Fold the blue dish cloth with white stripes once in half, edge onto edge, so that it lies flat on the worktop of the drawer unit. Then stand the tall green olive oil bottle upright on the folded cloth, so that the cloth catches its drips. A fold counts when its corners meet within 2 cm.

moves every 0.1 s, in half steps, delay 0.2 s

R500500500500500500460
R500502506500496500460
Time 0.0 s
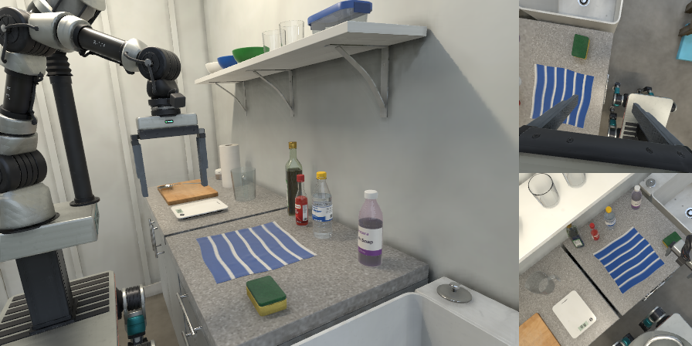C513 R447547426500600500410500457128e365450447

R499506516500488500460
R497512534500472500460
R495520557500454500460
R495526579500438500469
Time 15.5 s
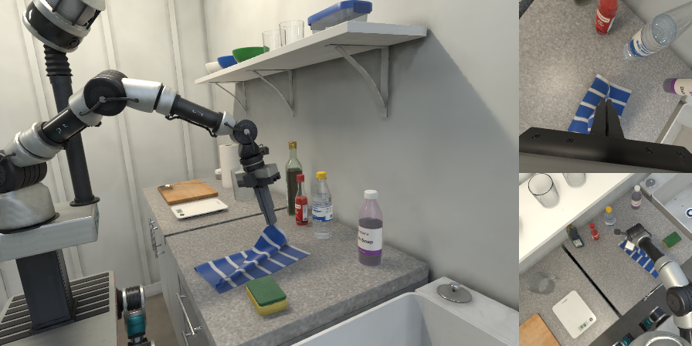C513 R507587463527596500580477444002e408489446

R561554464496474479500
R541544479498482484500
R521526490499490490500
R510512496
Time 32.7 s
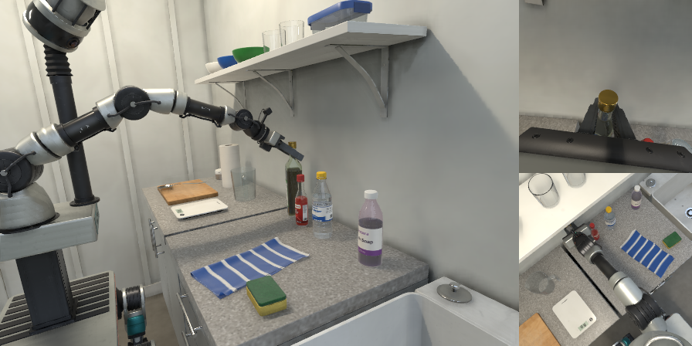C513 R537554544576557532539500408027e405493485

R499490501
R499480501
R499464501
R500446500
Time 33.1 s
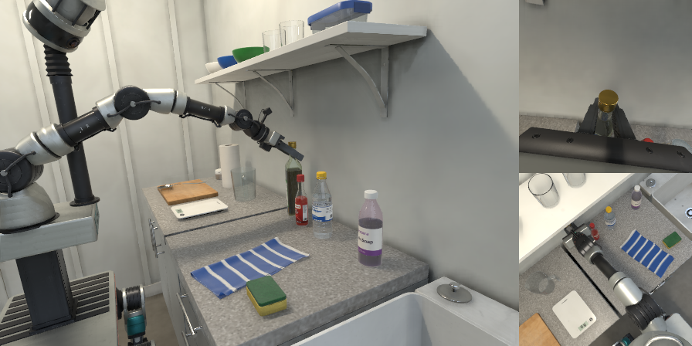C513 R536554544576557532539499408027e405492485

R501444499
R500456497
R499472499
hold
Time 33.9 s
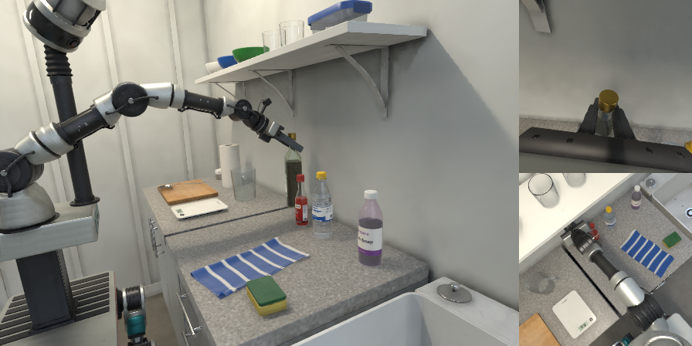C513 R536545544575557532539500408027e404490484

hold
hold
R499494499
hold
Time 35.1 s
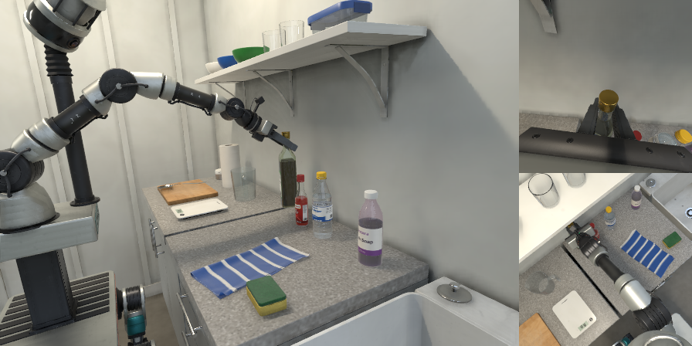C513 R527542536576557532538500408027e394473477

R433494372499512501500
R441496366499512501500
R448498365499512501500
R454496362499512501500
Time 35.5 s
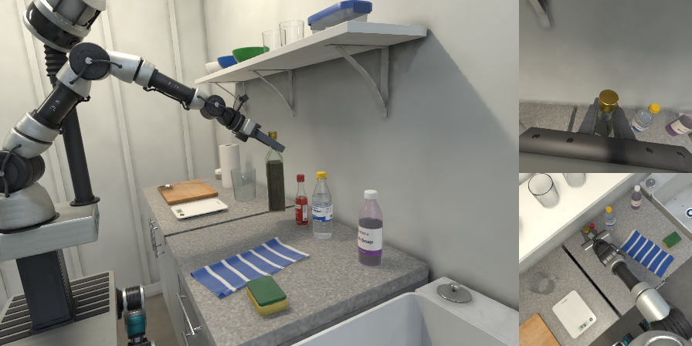C513 R515540516578557527533500406027e383461469

R458496360499512501500
R464496360500514500500
R465498359500514500500
R467496360500512500500
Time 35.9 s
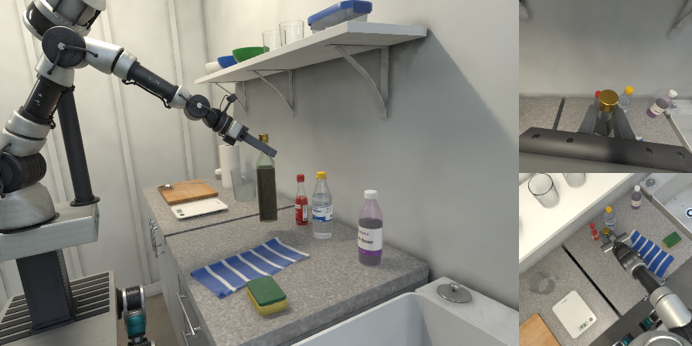C513 R508540494579557522527500404027e376455458

R464498360499512501500
R464496360500512500500
R464500363500512500500
R464516374500510500500
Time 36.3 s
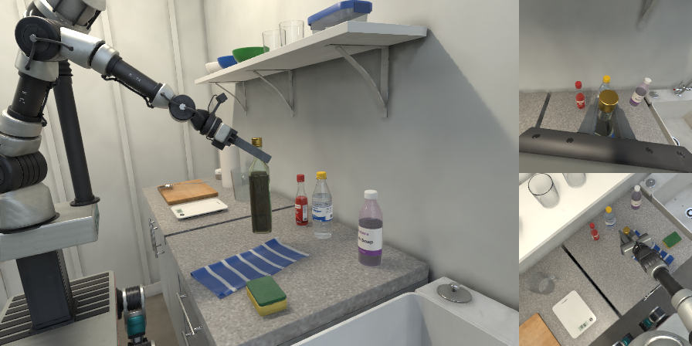C513 R502541471580558516520500402027e371453446

R467534388500508500500
R474548421
R483552452
R489546477
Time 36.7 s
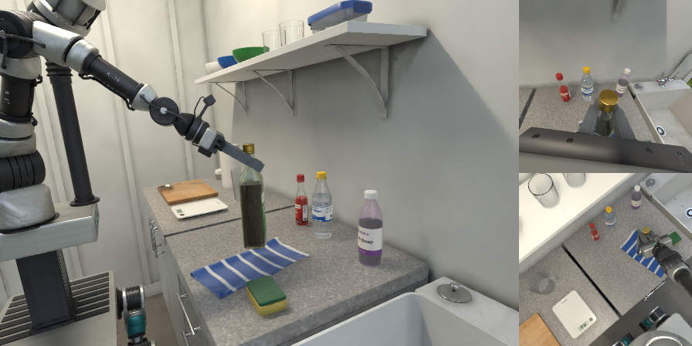C513 R497544450581557511514500401027e367453435

R493538490
R496522499
hold
hold
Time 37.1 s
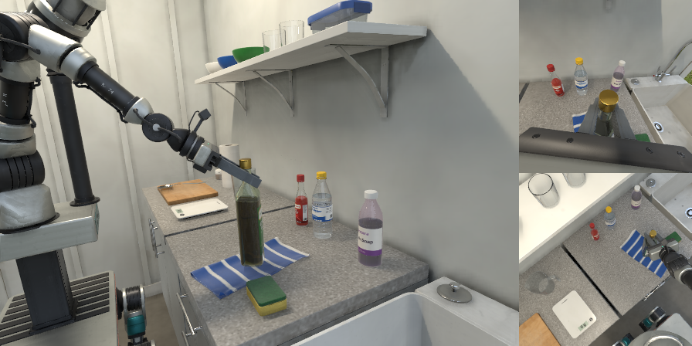C513 R495552446581557511514500401027e370455433

hold
hold
R500500500500500500533
hold
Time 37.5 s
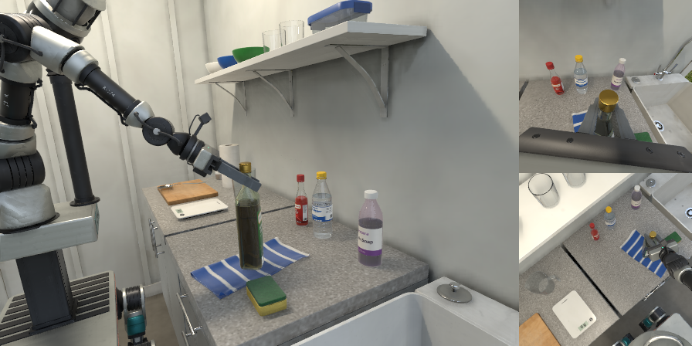C513 R495553446581557511514500401027e370455433

hold
hold
hold
hold
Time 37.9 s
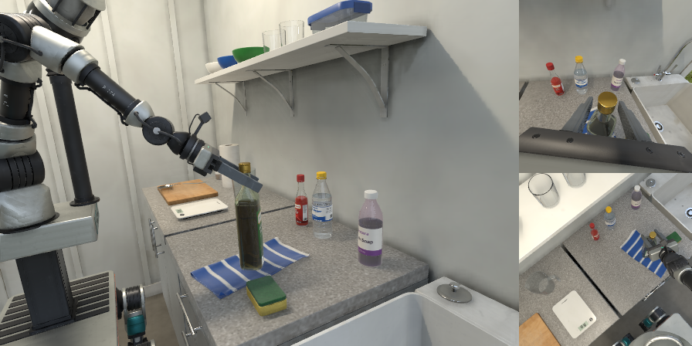C513 R496553446581557511514500401060e370455433

R494492500
R486476497
R470448496
R455418495
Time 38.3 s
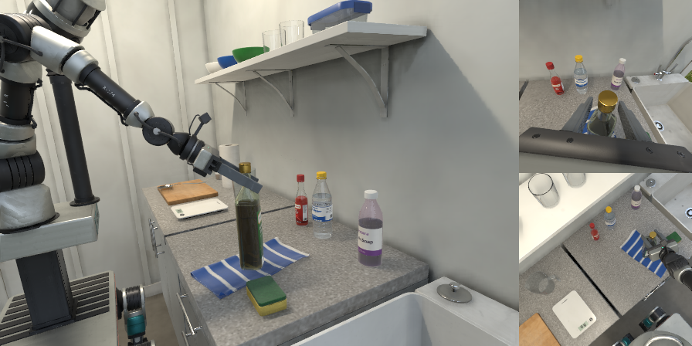C513 R495552446581557511514500401060e369455433

R445400493
R443398492
R452412492
R463432495
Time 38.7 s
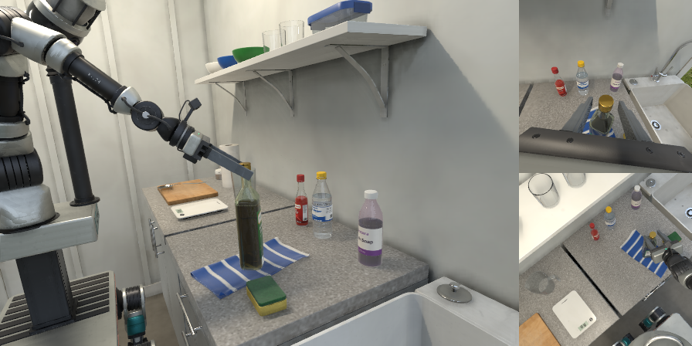C513 R488539445581557511513500401060e355450431

R477454497
hold
R497490500
hold
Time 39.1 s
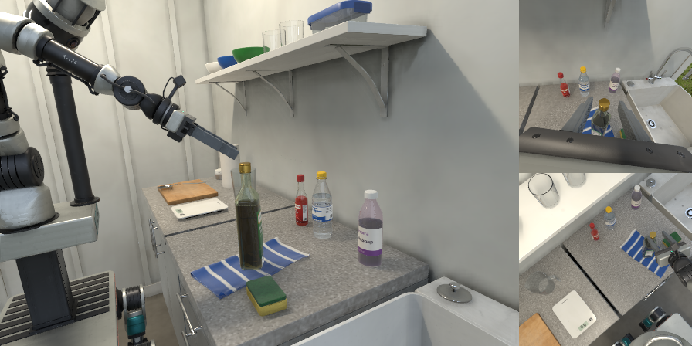C513 R482529444581557511513500401060e346448428

hold
hold
hold
hold
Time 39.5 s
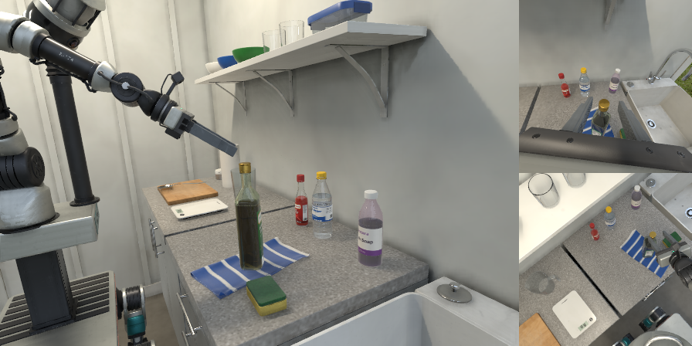C513 R482528444581557511513500401060e345448428

hold
hold
hold
hold
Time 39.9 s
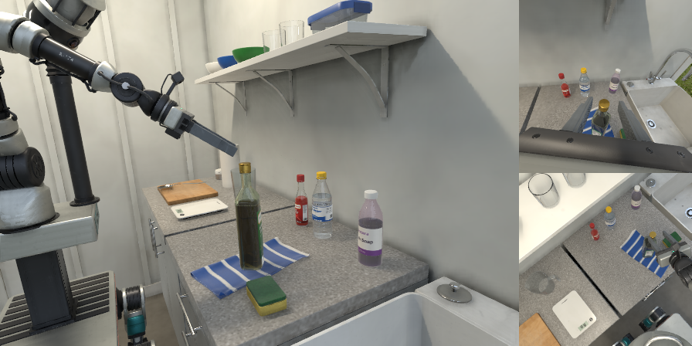C513 R482528444581557511514500401060e345448428

hold
hold
hold
hold
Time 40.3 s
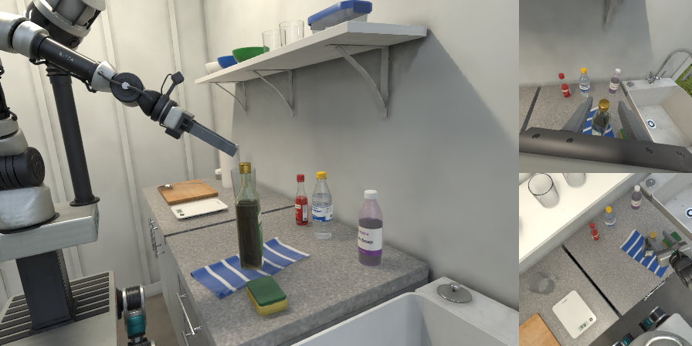C513 R482528444581557511514500401060e345448428

done
